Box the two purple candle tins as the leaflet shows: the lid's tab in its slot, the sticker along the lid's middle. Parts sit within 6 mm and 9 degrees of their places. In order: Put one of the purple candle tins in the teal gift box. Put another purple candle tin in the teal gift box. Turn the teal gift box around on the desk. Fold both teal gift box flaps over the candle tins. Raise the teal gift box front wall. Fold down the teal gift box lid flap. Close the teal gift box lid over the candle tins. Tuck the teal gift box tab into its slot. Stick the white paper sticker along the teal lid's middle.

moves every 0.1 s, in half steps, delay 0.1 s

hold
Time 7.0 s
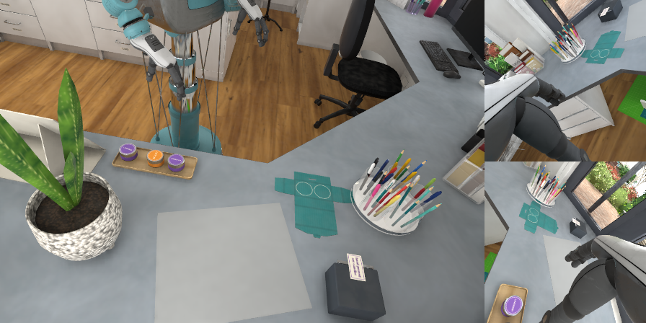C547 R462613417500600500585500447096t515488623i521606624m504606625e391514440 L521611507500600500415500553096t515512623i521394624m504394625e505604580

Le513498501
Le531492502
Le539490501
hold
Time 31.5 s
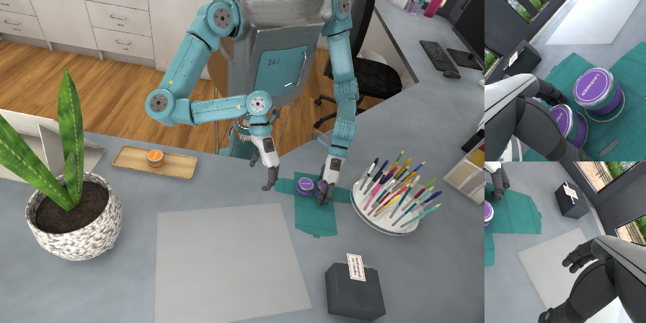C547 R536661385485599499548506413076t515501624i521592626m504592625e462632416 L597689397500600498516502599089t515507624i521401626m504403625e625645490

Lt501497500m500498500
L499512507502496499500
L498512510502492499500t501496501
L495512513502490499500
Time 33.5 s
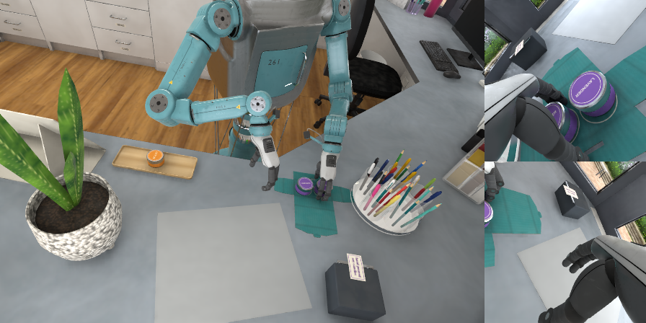C547 R536662385485599499548506413076t515501624i521592626m504592625e462632416 L594689401501600500500500600082t510500625i521405626m504400625e621648493

Lt505501500
Lt504502500
Li500499500m500503501
hold
L499514507t504503500
L502508504
L501502497502500499500
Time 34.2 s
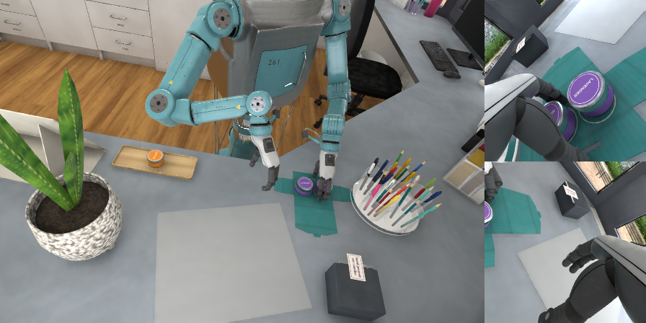C547 R536662385485599499548506413076t515501624i521592626m504592625e462632416 L594689402500600500496500600086t511501625i521403625m504398624e620649494

L488498481500510500500
L471498467500518500500t501499500i500501500
L476504473500514500500
L489510489t501501500i500499500m500501500
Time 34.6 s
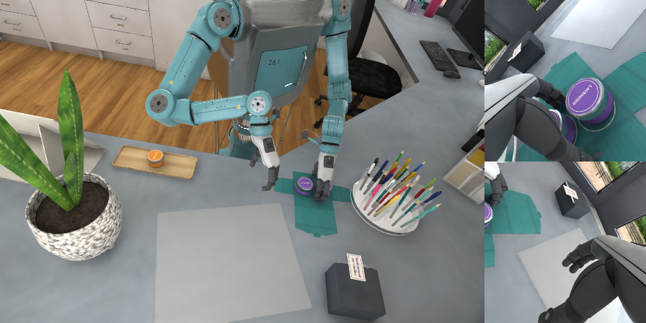C547 R536662385485599499548506413076t515501624i521592626m504592625e462632416 L591689399500600500503500600086t515503625i521403625m504401625e619647490

L498512501
L501500502t500502500
Lm501499501
L502500499500500500500
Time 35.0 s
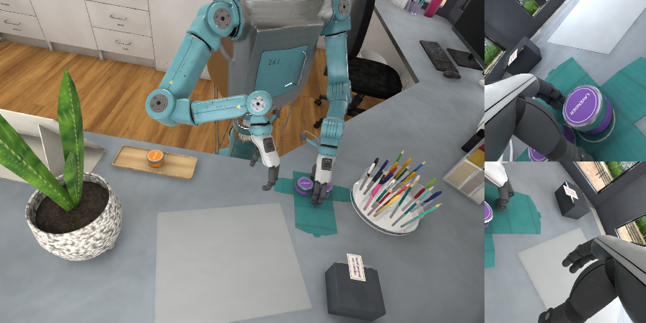C547 R536661385485599499548506413076t515501624i521592626m504592625e462632416 L590689397501600499505501600086t515504625i521402625m503402625e618647489

hold
hold
L500506504
L497512508503500501500
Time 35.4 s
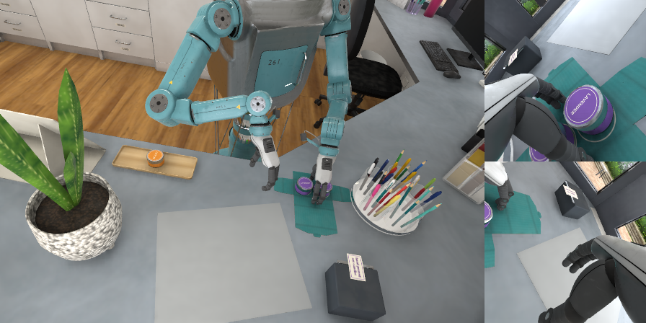C547 R536662385485599499548506413076t515501624i521592626m504592625e462632416 L590689397501600499505501600088t515505625i521402625m504402626e619647489

R500500500 L494512511
L490512513503498501500m500501500
L488510514503496501500m501503500
L487510514503494501500m501504500
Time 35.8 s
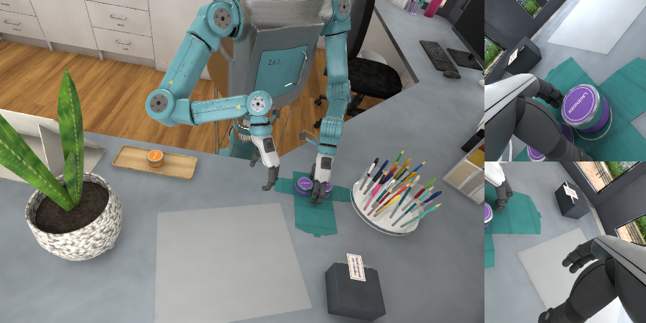C547 R536661385485599499548506413076t515501624i521592626m504592625e462632416 L589689398500600498505502600089t513505625i521402625m503399625e618647490

L487510514503490501500t503500499
L485510515502484499500t504500499m501504500
L487510514502482499500m501505501
L488510512503484501500t504500500m501505501
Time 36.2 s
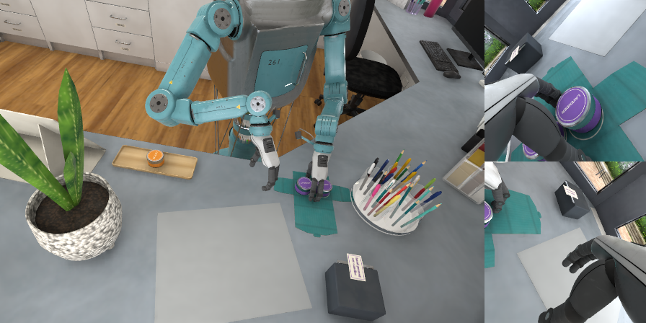C547 R536662385485599499548506413076t515501624i521592626m504592625e462632416 L587689400500600499497501600089t513505624i521402625m504399624e616649491

L491510510503490501500t504500501m501505501
Lm501506501
L498510505m500507501
hold
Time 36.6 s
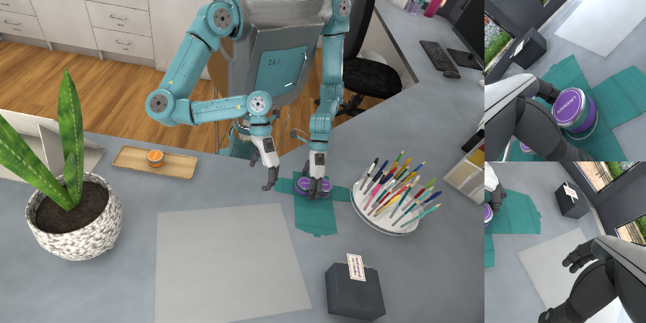C547 R536661385485599499548506413076t515501624i521592626m504592625e462632416 L585689401500600499490501599088t515505624i521402625m505400625e613650492

Lt502503500i500498500m500504501
L499502503t502503500i500497500m500503502
L498494501t501503500m500502502
L490490496t500502500
L481486491502502499500t498500500m500501500
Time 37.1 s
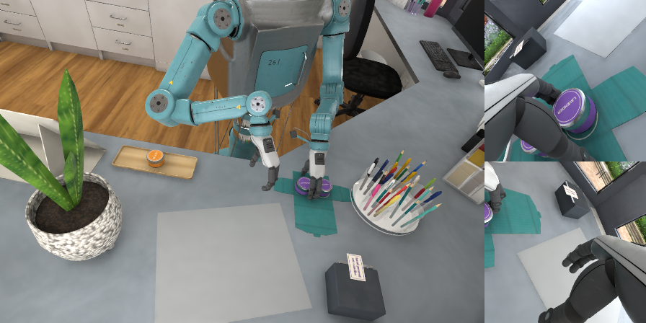C547 R536662385485599499548506413076t515501624i521592626m504592625e462632416 L585688402500600500490500599093t517508624i521399625m504402627e613650492

L477488488502504499500m500497499
L480492489
Lm500497499
hold
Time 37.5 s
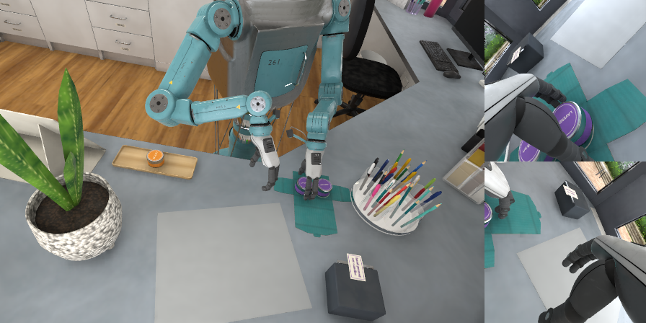C547 R536661385485599499548506413076t515501624i521592626m504592625e462632416 L581686399500600500491500600094t516508624i521399625m504400626e610649488

L500500500
hold
Lt500497500i500503500m500503500
L499500498t500492500i500509500m500508500
Lt500488500i500512500m500512500
L499498498498500501500t500489500i500511500m500512500
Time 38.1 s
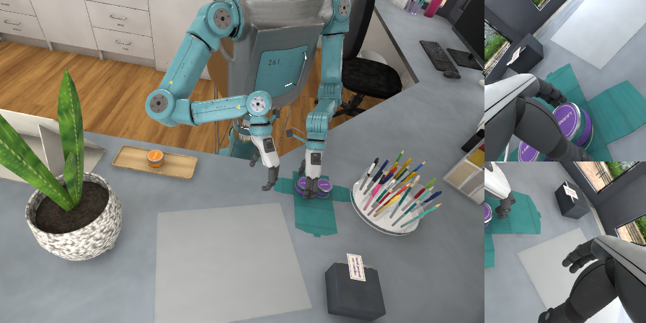C547 R536661385485599499548506413076t515501624i521592626m504592625e462632416 L580686399500600500491500600086t516504625i521403626m504402625e610649488

Lt499489500i500512500m500512500
Lt499489500i500512500m500512500
Lt500489500i500511500m500512500
Lt500491500i500499500m500505500
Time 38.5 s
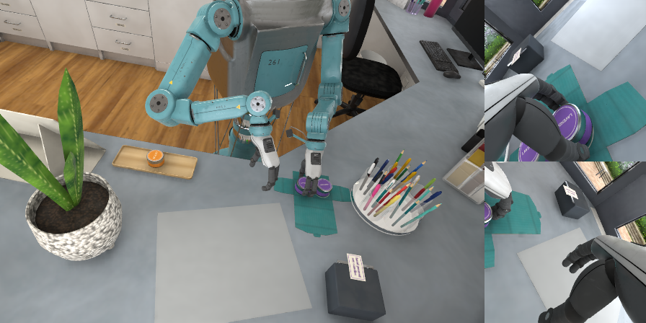C547 R536661385485599499548506413076t515501624i521592626m504592625e462632416 L580686399500600500491500600056t515490625i521419625m504418625e610649488

Lt500499500i500501500m500499500
Lt500495499i500504499m500501499
Lt500491499i500508499m500503499
Lm500504499
Lt501488499i500509499m500505499
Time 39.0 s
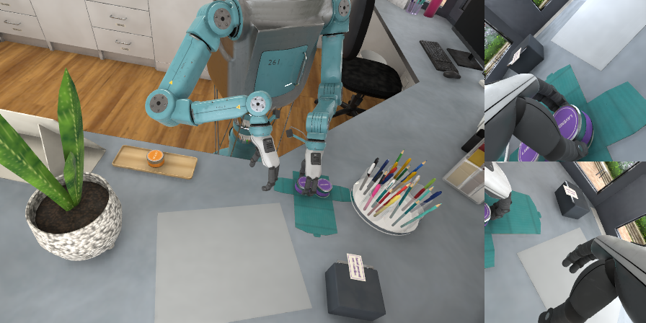C547 R536662385485599499548506413076t515501624i521592626m504592625e462632416 L580686399500600500491500600052t515488624i521421625m504421625e610649488

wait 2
L501498502
L501496502
L503498501
L503500503
hold
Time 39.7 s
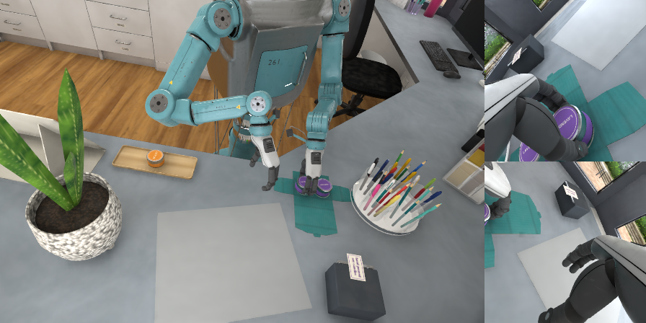C547 R536662385485599499548506413076t515501624i521592626m504592625e462632416 L580686399500600500491500600051t515488624i521422625m504421625e610649488

L503502501
hold
L500502500
hold
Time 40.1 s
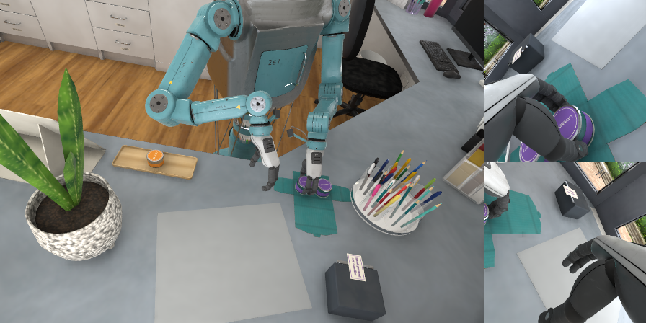C547 R536661385485599499548506413076t515501624i521592626m504592625e462632416 L581686400500600500491500600051t515488624i521422625m504421625e611649489

hold
Lt500494500i500504500m500502500
Lt500501500i500501500m500501500
Li500499500m500499500
Lt500501500i500498500m500498500
Lt500502500i500498500m500497500
L500500500t500503500i500497500m500497500
Lt500508500i500491500m500491500
Lt500510500i500487500m500488500
Lt500507500m500490500
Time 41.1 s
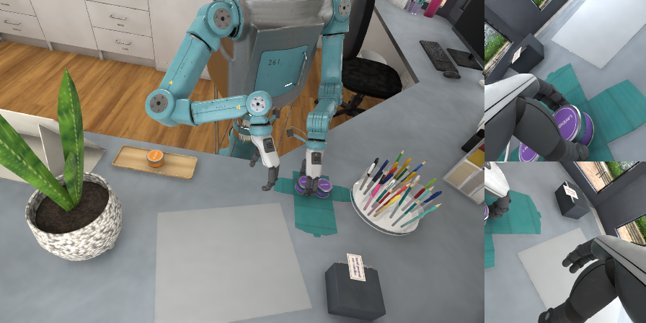C547 R536662385485599499548506413076t515501624i521592626m504592625e462632416 L581686400500600500491500600062t515494625i521416625m504416625e610649489

hold
hold
hold
L500492500
L500476500
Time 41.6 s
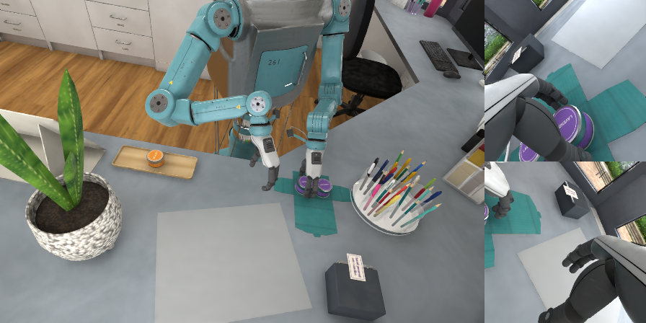C547 R536662385485599499548506413076t515501624i521592626m504592625e462632416 L581686400500600500491500600079t515501625i521406625m504406625e610649489

L503456501500504500500
L508442503498510501500
L517446508494520502500
L527464512489532505500
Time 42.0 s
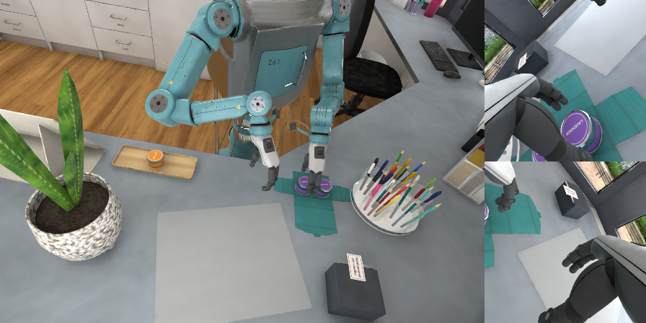C547 R536662385485599499548506413076t515501624i521592626m504592625e462632416 L581678400500600499495501600079t515501625i521406625m504406625e612648488

L537482515487540505500
L539494514487544505500
L539498514486544504500e571482529
L539498514486544504500
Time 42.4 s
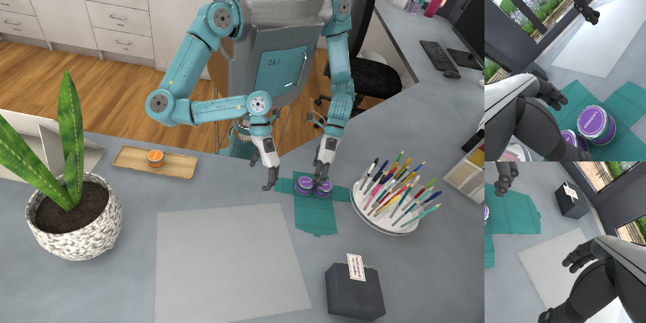C547 R536662385485599499548506413076t515501624i521592626m504592625e462632416 L587673402496600492518509598079t515501625i521406625m504406625e625647493

L539498514487544505500
L538498512489544505500
L534498509489538505500
L525498509491528504500
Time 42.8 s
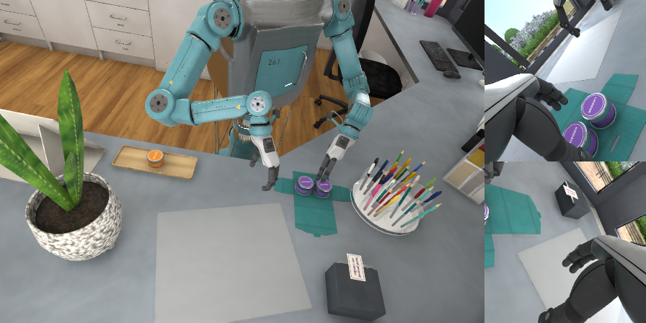C547 R536662385485599499548506413076t515501624i521592626m504592625e462632417 L596672405489598484551520584079t515501625i521406625m504406625e638642499

L516498506494516502500
hold
hold
hold
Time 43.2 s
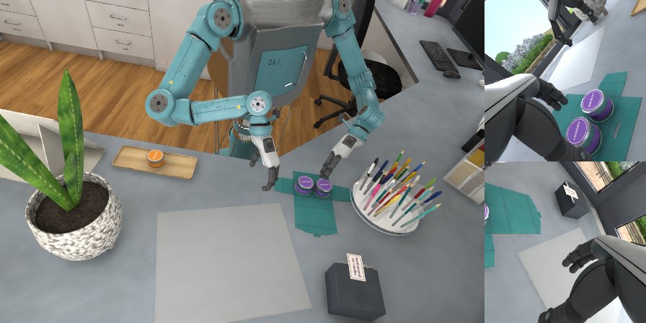C547 R536662385485599499548506413076t515501624i521592626m504592625e462632417 L599672406485597481562524575079t515501625i521406625m504406625e642639500

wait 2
Lt500501500i499498500m500506499
Lt500505500i497494500m500527491
Lt500509499i495491499m501541474
Lt500509498i495491498m502540460
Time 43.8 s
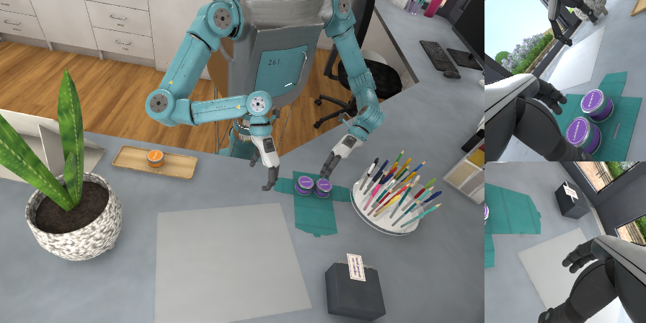C547 R536662385485599499548506413076t515501624i521592626m504592625e462632417 L599672406485597481562524575076t515504625i519401625m504425620e642639500

Lt501507499m501523461
hold
hold
Lm500500497
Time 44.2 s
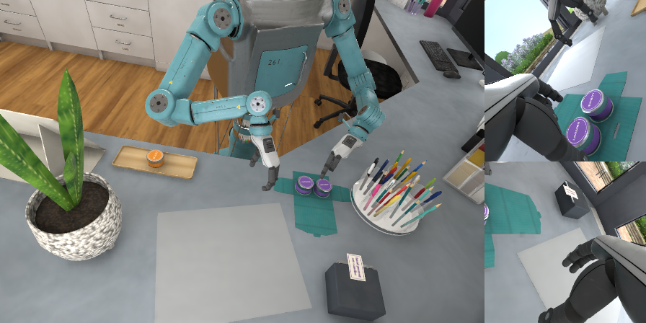C547 R536662385485599499548506413076t515501624i521592626m504592625e462632417 L599672406485597481562524575072t515513623i515394624m506457576e642639500

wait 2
Rt500497500i498504500m500488497
Rt500493500i496508500m501465483
Rt500489499i495510499m502457465
Rt501490499i496508498m502469459
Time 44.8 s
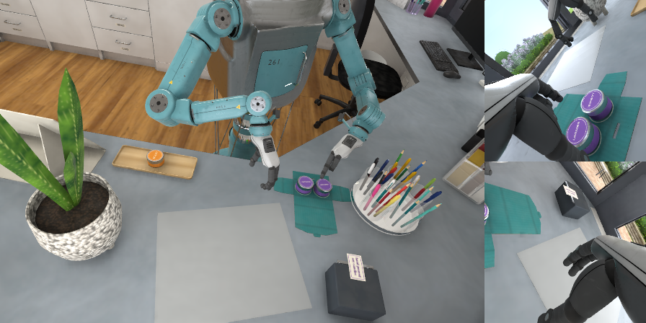C547 R536662385485599499548506413074t515498624i519597626m504576620e462632417 L599672406485597481562524575072t516513623i515394624m506456575e642639500

Rm502486469
Rt500498499
Rm500499493
hold
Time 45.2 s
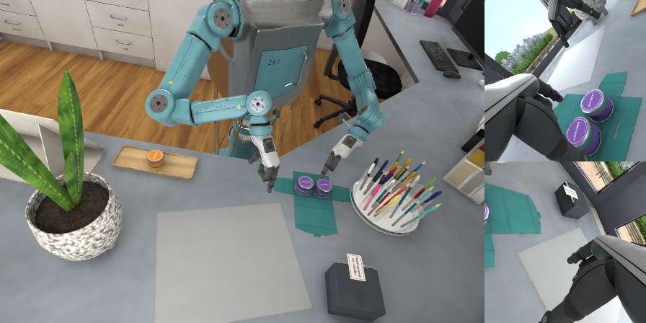C547 R536662385485599499548506413071t515488623i515605624m506544577e462632417 L599672406485597481562524575072t516513623i515394624m506456575e642639500

Rt500499500
R501500502t500508502i500498501 L500500500500502500500t499493502i500508502
R513506514500506500500t500514502i500493502 L502502499499504503500t499490502i500511502
R526514530500514500500t500515499i500489501 L503504501497506503500
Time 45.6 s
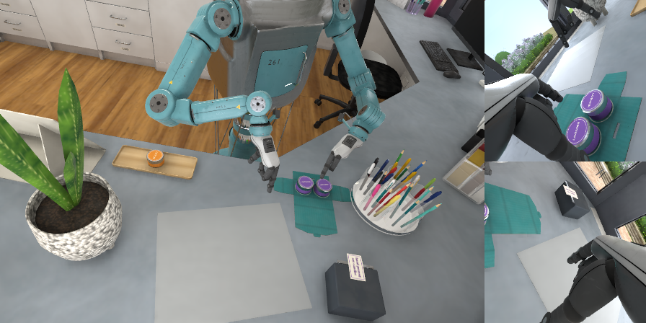C547 R536662385485599499548506413070t515489623i515605624m506544574e462632416 L599672406485597481562524575070t515511623i515396624m506456575e642639500

R540524548500522500500t500511495i500488500 L505508502494510507500t500495500
R553532562500528500500t500510490i500489495 L508510503492514508500t500497500
R557534567500530500500t501511484i500489487 L510510502492514508500t500497501i500505501m500500499
R559532566500530500500t501510487i501488483e587538520 L510508502492514508500t500500499i500501500
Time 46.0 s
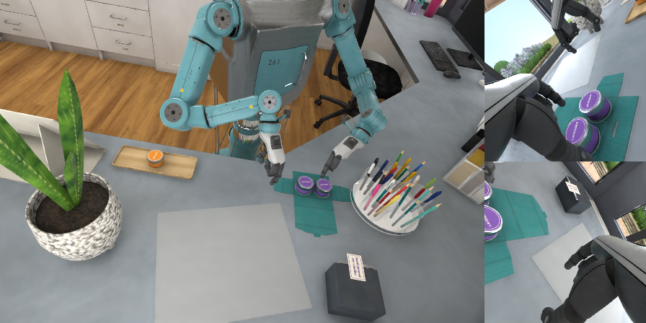C547 R544666395485599501535506406044t515508620i516589624m506544574e473640419 L600673407479596479566530569056t515502625i515405626m506456575e642640501

R553528558500524500500t501509492i501490488e568482465 L507508501494512507500t500497500i500503500
R542524543500520500500t500503497i500495494e551430415 L506508499496510506500t500490501i500509501m500500497
R527522532501518502500t500504499i500498499e551416415 L504506500496508506500t500501500i500498500m500500501
R528522536503520501500t499500499i500499499e564430440 L504508500495508504500t500503499i500495499m500500501
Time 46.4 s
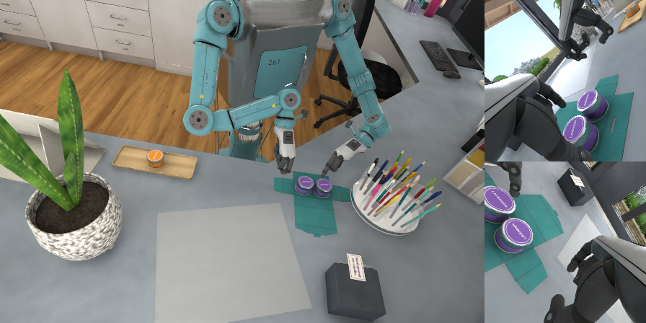C547 R555672407486599503517506402026t517519607i516575608m506544574e488638414 L602675407472593477570536561049t515498625i515411626m506456573e642640501

R542524552504524498500t500503499i501496499m500500499e592438461 L507512501493510505500
R549530559502528499500t500501500i500498500m500499500e604456484 L507518501494512507500
R545538550501526502500i500498500e589488510 L505522502
R536546539500518500500t500498501i500500501m500500501e563504521 L503522501
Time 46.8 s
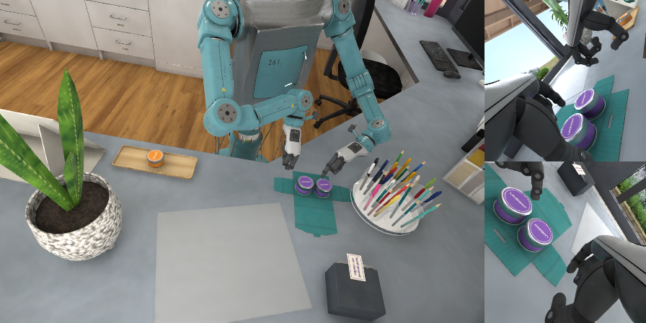C547 R563678418486599506500506400022t516521606i517572607m506544574e506625405 L603677407467591475573542554054t515500624i515406625m506456574e640641500

R525550522502510499500t500499500i500499500e539504516 L501522502500500500500
R516546506t500501500i500500501e518506512 L501520502
R509536501e506510508 L502516499
R504524500i500501500 L501508497
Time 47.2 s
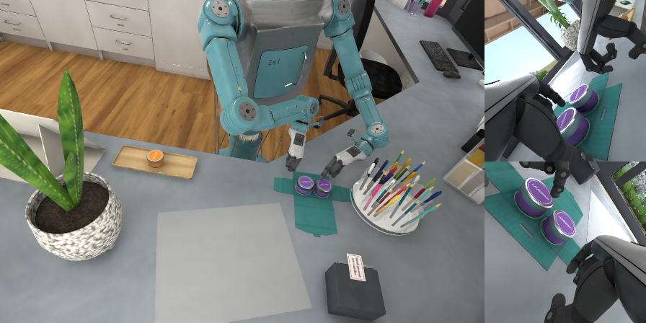C547 R569688423486599508491506401023t516520606i517572608m506544575e516626409 L603682407466591475573542553054t515501624i515406625m506456574e639642500

R502512499 L500504500
R502504499
L500500500
hold
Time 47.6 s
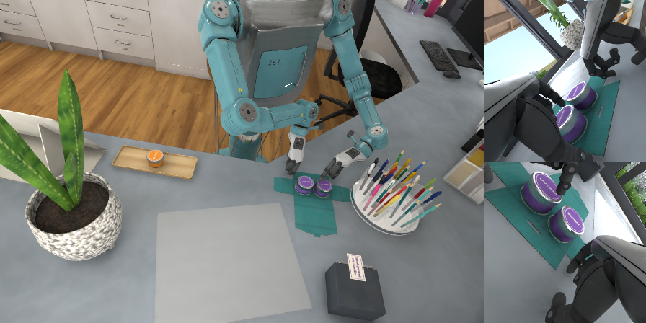C547 R570692423486599508491507401022t516522606i517573608m506544575e517627410 L603683407466591475573542554054t515501624i515406625m506456574e639642500

hold
hold
hold
R502500499
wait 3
R500502500 L500502500
R503508501 L502506499497500503500
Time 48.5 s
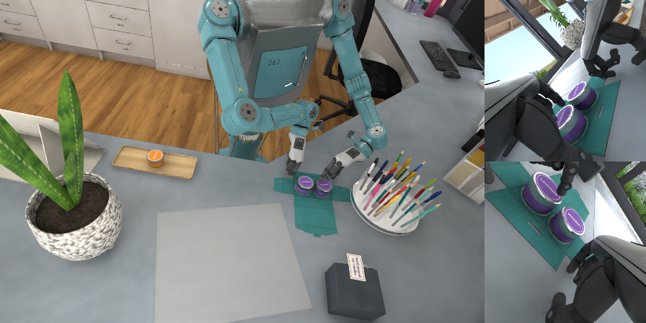C547 R570691423487599508491507401022t516522606i517573608m506544575e517627410 L603683407466591475573542554054t515501624i515406625m506456574e639642500

R503512501 L502508499496500506500
R501510502 L502508499
R501506502 L501508502
L499508503498500501500
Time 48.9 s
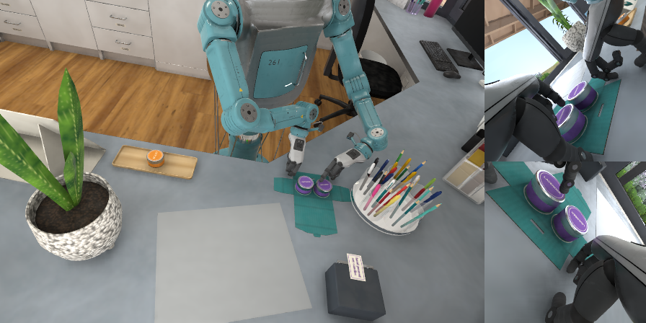C547 R571693423487599508491507401022t516522606i517573607m506544575e517628411 L603684407463589473572545553054t515500624i515406625m506456574e638643500

R503504501 L498506501
R504504500 L494504502499502503500
R507504501i500500501 L490504502
R509504501 L487504501499500503500
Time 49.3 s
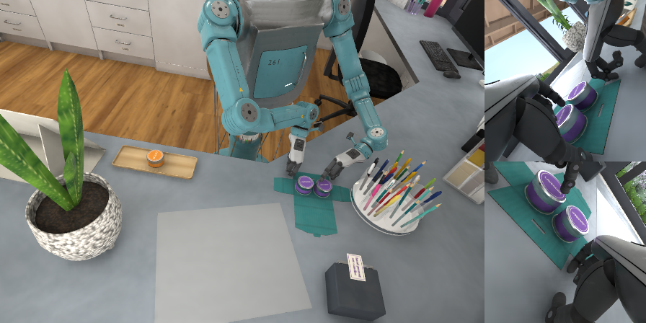C547 R571693423487599507491506401022t516522606i517572607m506544575e518628411 L603684407463589473572546552054t515500624i515406625m506456574e637643500

R509504501 L487504501
R508502499 L488504503499500503500t501501500
R506504499 L488504503t501501501
Ri499501502
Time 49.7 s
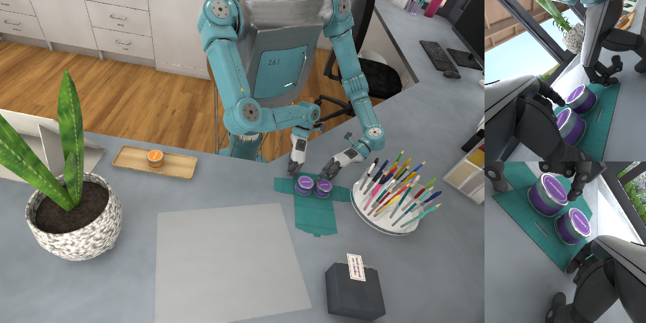C547 R573693423487599507491506401021t516522606i517572607m506544575e519628411 L601684407462588472572547552054t514500624i515406625m506456574e637644500

hold
Lt503500500
Lt504500500
R502504499i499502502
R503502497 Lt505499500
R503500497 L494506502501498502500
